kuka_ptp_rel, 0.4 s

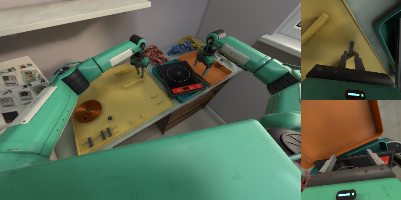R joints 68 61 -65 87 -101 94 109, 619 -470 885, 0 0 -100, -100 -7 0, 100. L joints 78 2 -79 59 -106 92 30, 689 -58 865, 0 0 -100, -45 -89 0, 24. Torso joints 582. Base. Camera 125 -17 1360, 54 -11 -84, -20 -98 0

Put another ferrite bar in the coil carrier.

L: PTP_REL {A1 -0.63, A2 -1.10, A3 -0.53, A4 -1.84, A5 -0.43, A6 -1.09, A7 -0.59}
